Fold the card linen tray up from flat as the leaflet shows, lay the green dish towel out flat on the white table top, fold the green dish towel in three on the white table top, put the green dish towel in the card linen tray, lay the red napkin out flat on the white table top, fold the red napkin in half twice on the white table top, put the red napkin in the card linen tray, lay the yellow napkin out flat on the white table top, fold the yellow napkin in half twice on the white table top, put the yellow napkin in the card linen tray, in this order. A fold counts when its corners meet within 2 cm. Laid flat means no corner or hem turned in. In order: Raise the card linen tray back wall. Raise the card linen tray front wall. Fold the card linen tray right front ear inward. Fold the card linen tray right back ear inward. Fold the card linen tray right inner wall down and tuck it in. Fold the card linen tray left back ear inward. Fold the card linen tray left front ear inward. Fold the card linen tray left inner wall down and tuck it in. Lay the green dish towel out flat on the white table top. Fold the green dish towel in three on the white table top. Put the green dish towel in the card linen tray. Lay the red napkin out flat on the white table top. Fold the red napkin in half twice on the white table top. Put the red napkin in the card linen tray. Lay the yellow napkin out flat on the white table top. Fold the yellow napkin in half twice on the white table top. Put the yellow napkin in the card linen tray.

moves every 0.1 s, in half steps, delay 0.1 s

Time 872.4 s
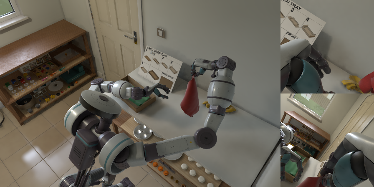C545 R574754545474593527435463567000t519548654i530564655m506561655e572775432 L532818564585548480477500403044t521474653i530409655m506410655e390832610

hold
hold
hold
hold
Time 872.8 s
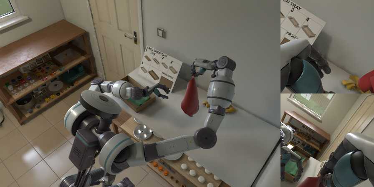C545 R574754545474593527435463567000t519548654i530564655m506561655e572775432 L532818564585548480477500403044t521474653i530409655m506410655e390832610

hold
hold
L505496507500510500500i500501500
L512494514500518500500t500499500m500501500
L515490520498522498500
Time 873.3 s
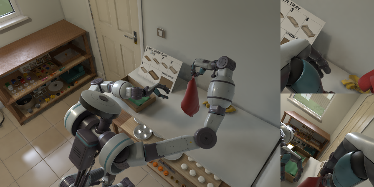C545 R574754545474593527435463567000t519548654i530564655m506561655e572775432 L532818564585548478475500403044t521474653i530410655m506410655e389831610

L517490520498524498500t500498500i500502500m500502500e465478507
L520488523500528498500t500497499i500503499
L522486525500532498500t500499500i500502500m500502500
L522488527498534498500t500498500i500502500
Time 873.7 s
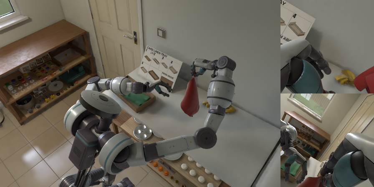C545 R574754545474593527435463567000t519548654i530564655m506561655e572775432 L536816568580548464459500409041t522473653i530412655m506411655e383827611

L525486529498536498500t500495499i500503499m500502499
L527486530498536498500t500499500i500501500m500501500
L527486530498538498500t500498500i500502500m500502500e500452510
L530486526498538498500t500502501i500499501m500501500e513454508
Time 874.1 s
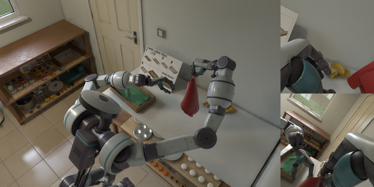C545 R574754545474593527435463567000t519548654i530564655m506561655e572775432 L540814572569547445438499422034t522469652i530415654m506413654e380821613

L536484523499536496500t500499500i500501500e529466506
L539488518499532496500t500494499i500504499m500503499e543486502
L539490516500530498500t500499500i500501500m500501500e552504498
L538490510498528498500t500499500i500501500e560516493
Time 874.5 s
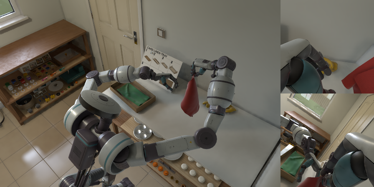C545 R574754545474593527435463567000t519548654i530564655m506561655e572775432 L546812576553546429420500440033t522468653i530416654m506415654e385814614

L535492507498526498500t500502501i500499501e561520491
L533494503500524498500i500499500
L529496502500520498500
L518496501500512500500
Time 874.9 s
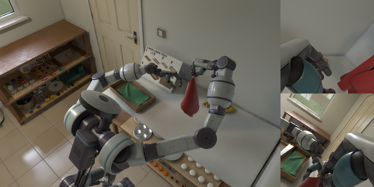C545 R574754545474593527435463567000t519548654i530564655m506561655e572775432 L553810577538545419410500457032t522468653i530416655m506416654e398818612

hold
L500498500500500500500
L498500500
hold
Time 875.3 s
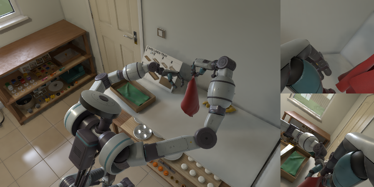C545 R574754545474593527435463567000t519548654i530564655m506561655e572775432 L555810578534545417408500462033t522468653i530416654m506416654e402819611

hold
hold
hold
hold
hold
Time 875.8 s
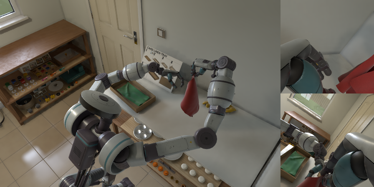C545 R574754545474593527435463567000t519548654i530564655m506561655e572775432 L555810578534545417408500462033t522468653i530416654m506416654e402819611

hold
hold
L502488498498510500500t500499500m500501500
L505474493496518499500t500496499i500501500
L509464491494526499500t500492498i500504499m500502499
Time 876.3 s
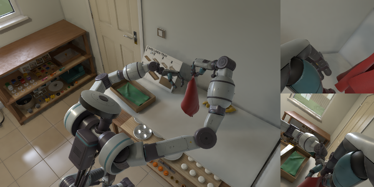C545 R574754545474593527435463567000t519548654i530564655m506561655e572775432 L555808577531544416406500466032t522468653i530416654m506416654e403819611

L508462487492530499500t500498500i500502500m500502500
L509458480492534499500t500499500m500501500
L510458472492536499500t500496500i500502500m500501500
L511460464492536499500t500501500i500501500m500501500e577484476
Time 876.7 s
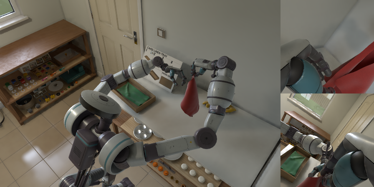C545 R574754545474593527435463567000t519548654i530564655m506561655e572775432 L556800574512539409401499487026t522464653i530418654m506418654e415820608

L510464460492534499500t500499500i500502500e571482475
L510472462492528499500t500503501i500500501e561486477
L507480469494522499500t500499500i499500500
L503488481496514499500t500501500
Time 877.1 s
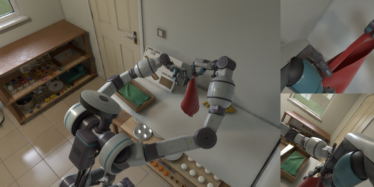C545 R574754545474593527435463567000t519548654i530564655m506561655e572775432 L557793566492534406400500509025t521464653i530419655m506419654e430817603

Lt500501500
L500498500
Li501500500
hold
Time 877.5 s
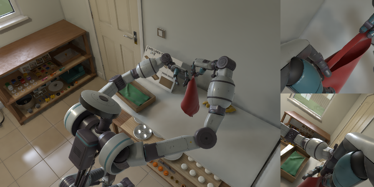C545 R574754545474593527435463567000t519548654i530564655m506561655e572775432 L557792564488533406401501513025t521464653i529419654m506419654e433817601

hold
hold
hold
L505502495
L512502488
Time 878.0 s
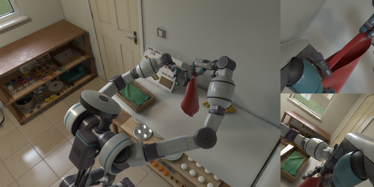C545 R574754545474593527435463567000t519548654i530564655m506561655e572775432 L557792564488533406401501513025t521464653i530419654m506419654e434817601

L516500483
L515498481
L513498482
L511500480
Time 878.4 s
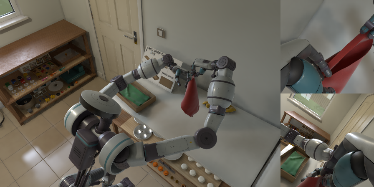C545 R574754545474593527435463567000t519548654i530564655m506561655e572775432 L560792561488533406401501513025t521464653i530419654m506419654e436817600

L511502478
L509502476i500501500m500501500
L503504469t500498500m500500501
L497506466t500494499i500503500m500501500
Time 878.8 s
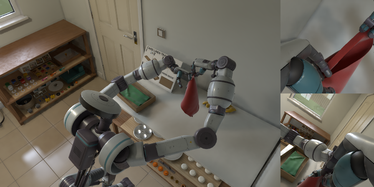C545 R574754545474593527435463567000t519548654i530564655m506561655e572775432 L562792556488533406401501513025t521464653i530420654m506419654e438817599

L494510473t500499500i500499500m500499500e488504504
L494514487t500496499i500502499m500502499e490502503
L497524496t500502500i499500500m500501500e492510501
L500534500t500499500i500501500m500501500e496520499
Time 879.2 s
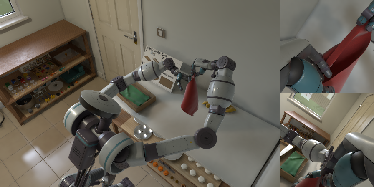C545 R574754545474593527435463567000t519548654i530564655m506561655e572775432 L561794551488533406401501513020t522461652i530421654m506420654e436818599

L500532502t500496499i500503500m500501500
L499526504t500501501i500501501m500502501
L499522504t500499500i500501500m500501500
L501520506t500496499i500503499m500503499
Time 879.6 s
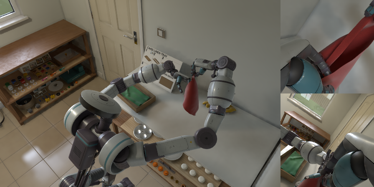C545 R574754545474593527435463567000t519548654i530564655m506561655e572775432 L561800552488533406401501513018t521460653i530423655m506421655e435822599

L501520506t500501501i500500499m500501500
L501518508t500502501i500499501
Li500498501
L500502502
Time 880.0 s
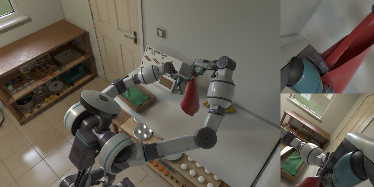C545 R574754545474593527435463567000t519548654i530564655m506561655e572775432 L562804553488533406401501513018t521461653i530423654m506422655e435825598

Lt500501500
hold
hold
hold
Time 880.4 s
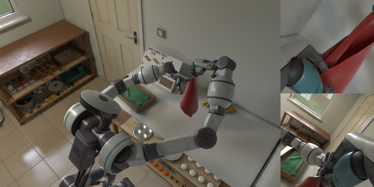C545 R574754545474593527435463567000t519548654i530564655m506561655e572775432 L561804553488533406401501513019t521462653i530423655m506422655e435825598

hold
hold
hold
hold
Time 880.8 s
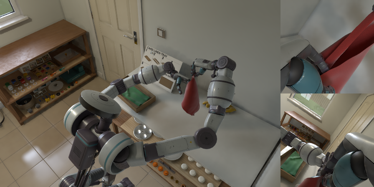C545 R574754545474593527435463567000t519548654i530564655m506561655e572775432 L561804553488533406401501513019t521462653i530423655m506422655e435825598

hold
hold
hold
hold
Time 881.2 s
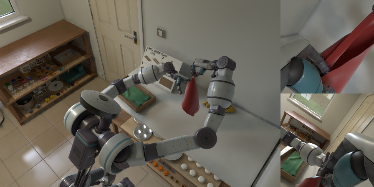C545 R574754545474593527435463567000t519548654i530564655m506561655e572775432 L561804553488533406401501513019t521462653i530423655m506422655e435825598

hold
hold
hold
hold
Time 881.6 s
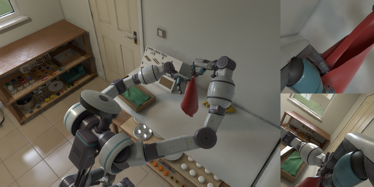C545 R574754545474593527435463567000t519548654i530564655m506561655e572775432 L561804553488533406401501513019t521462653i530423655m506422655e435825598

hold
hold
hold
hold
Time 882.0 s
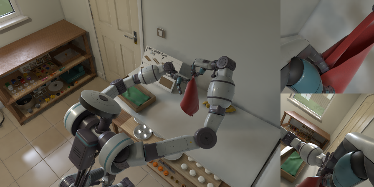C545 R574754545474593527435463567000t519548654i530564655m506561655e572775432 L561804553488533406401501513019t521462653i530423655m506422655e435825598

hold
hold
hold
hold
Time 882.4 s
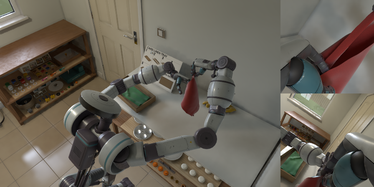C545 R574754545474593527435463567000t519548654i530564655m506561655e572775432 L561804553488533406401501513019t521462653i530423655m506422655e435825598

L502500500t500497500i500502500m500502500
Li500501500m500501500
L502502500t501492498i500504499m500503499
L502502500t500498500i500502500m500503500
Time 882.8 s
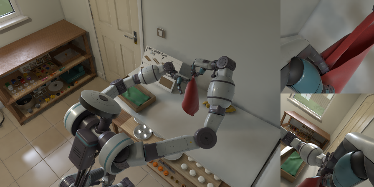C545 R574754545474593527435463567000t519548654i530564655m506561655e572775432 L562804553488533406401501513015t521459653i530424655m506424655e435825598

L504502499t500496500i500504500m500505500
Li500503501m500504501
L502502500t500497500i500504500m500505500
Lt500496500i500505500m500506500
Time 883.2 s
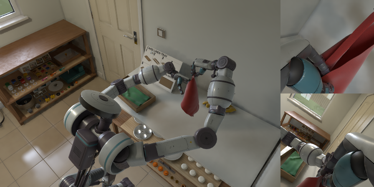C545 R574754545474593527435463567000t519548654i530564655m506561655e572775432 L562805553488533406401501513006t522455653i530428655m506429655e436825598

Li500506499m500506499
Lt500496500i500505500m500506500
Lt500496500i500505500m500506500
Lt500494500i500506500
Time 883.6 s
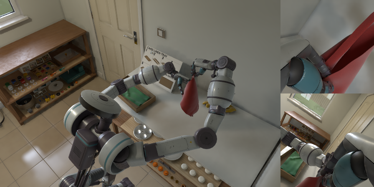C545 R574754545474593527435463567000t519548654i530564655m506561655e572775432 L562805553488533406401501513000t522453654i530432655m506434655e436825598

Lt500497499i500507499m500502499
Lt500488496i499509497m501505497
Lt501481494i499513495m501508496
Lt502476492i499513494m501509496
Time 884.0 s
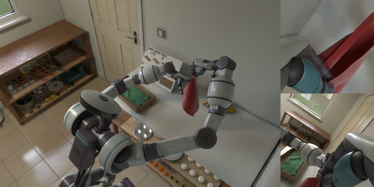C545 R574754545474593527435463567000t519548654i530564655m506561655e572775432 L562805553488533406401501513000t522456655i530437655m506436655e436825598

hold
hold
hold
hold
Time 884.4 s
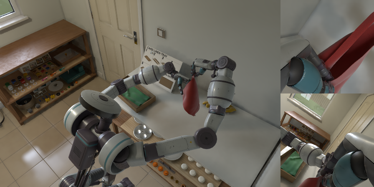C545 R574754545474593527435463567000t519548654i530564655m506561655e572775432 L562805553488533406401501513000t522456655i530437655m506437655e436825598

hold
hold
hold
hold
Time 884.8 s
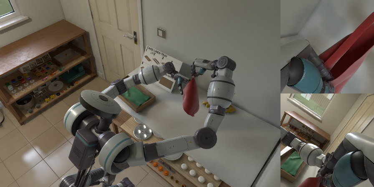C545 R574754545474593527435463567000t519548654i530564655m506561655e572775432 L562805553488533406401501513000t522456655i530437655m506437655e436825598

hold
hold
hold
hold
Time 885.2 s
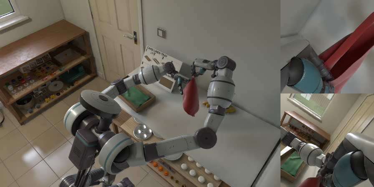C545 R574754545474593527435463567000t519548654i530564655m506561655e572775432 L562805553488533406401501513000t522456655i530437655m506437655e436825598

hold
hold
hold
hold
hold
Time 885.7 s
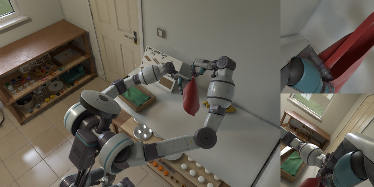C545 R574754545474593527435463567000t519548654i530564655m506561655e572775432 L562805553488533406401501513000t522456655i530437655m506437655e436825598

hold
hold
hold
hold
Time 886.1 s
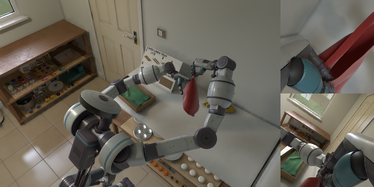C545 R574754545474593527435463567000t519548654i530564655m506561655e572775432 L562805553488533406401501513000t522456655i530437655m506437655e436825598

hold
hold
hold
hold
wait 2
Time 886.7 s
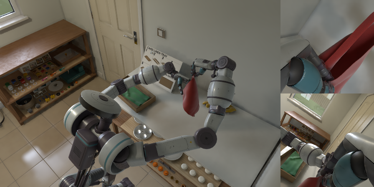C545 R574754545474593527435463567000t519548654i530564655m506561655e572775432 L562805553488533406401501513000t522456655i530437655m506437655e436825598

hold
hold
R499504492498506500500 L488500500507496503500
R496508484496514501500 L477500497511492504500
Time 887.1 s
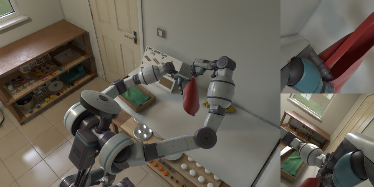C545 R574754545474593527435463567000t519548654i530564655m506561655e572775432 L562805553488533406401501513000t522456655i530437655m506437655e436825598

R492510477494518503500 L469496499513490506500
R488508474494520503500 L469496497513490506500
R492512473494520503500 L467498499515488506500
R490512475494520503500 L467500497515488506500e450472528
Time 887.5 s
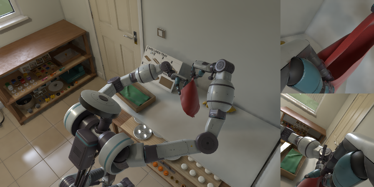C545 R573756541476594526444465575000t519548654i530564655m506561655e572777423 L557805553492540409400496507000t522456655i530437655m506437655e428822603

R490514475492522503500 L467496497515488506500e450466528
R488516474492524503500 L465496495517488505500e451464526
R490516471492526503500 L463496496517486507500e449460522
R489516469492526503500 L461494496519484507500
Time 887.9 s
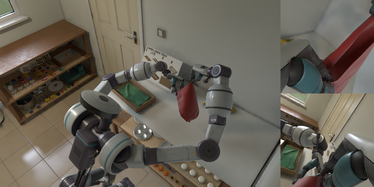C545 R571759536478594525457468585000t519548654i530564655m506561655e572778413 L551805552498550413400491497000t522456655i530437655m506437655e418816608

R487518468492528503500 L459492496519484507500
R483526468491530505500 L457492494520484509500
R483526468491530505500 L457490494522484509500
R483526466490530503500e486496437 L458488492524484509500
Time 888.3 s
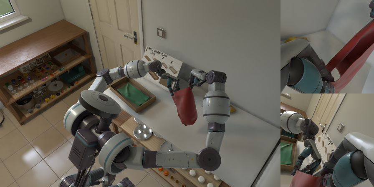C545 R568763530481595523476473593000t519548654i530564655m506561655e571778400 L543804552505561421402487484000t522456655i530437655m506438655e407806612

R480528465490532503500 L458488488524482509500
R478528465490534503500 L457486486524482511500e469436507
R479530467490534503500 L457484486524482511500e470434505
R481530467488532504500 L460486488524482511500e476438502
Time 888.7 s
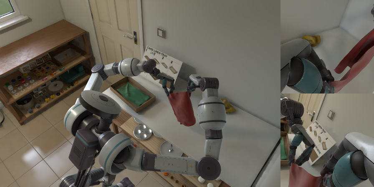C545 R564769523483596521499479598000t519548654i530564655m506561655e568778388 L534803550510573433406485469000t522456655i530437655m506438655e399795614

R481530468489532506500 L460488488522482511500
R482530472489532506500 L462484490522484511500
R480534473490530503500 L462486488522484511500
R478534475490530503500 L465484485524484509500
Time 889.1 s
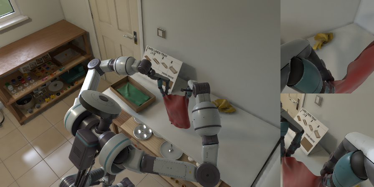C545 R561776516484597517523487596000t520549653i530564655m506561655e565778379 L526800548513583446412485455000t522456655i530437655m506438655e395784614

R478532477490528503500 L467486485522484509500
R479530479490526503500 L471486484520486509500
R479528481490526502500e494492487 L474488486518486509500
R479526483490524502500e494488489 L476486486517486507500
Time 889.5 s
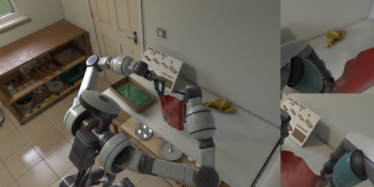C545 R556782511484598514542494590000t520549653i530564655m506561655e564779375 L519798546513591461419487443000t522456655i530438655m506438655e395774613

R479524483492522503500e495492493 L477488483517488507500
R481522483492522503500 L479488485517488507500e516450485
R483522484492522503500 L481490485515490508500
R484522486492520501500 L483488484513490508500
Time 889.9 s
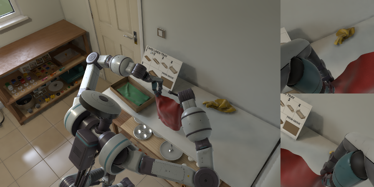C545 R552788507484598511557500582000t520549653i530565655m506561655e563777373 L514795544512596473425491434000t522456655i530438655m506438655e397765611

R484524486492518501500 L484494486513490508500
R484520488494516501500 L486492488513490506500
R491512493496510501500 L491494491
R495504497
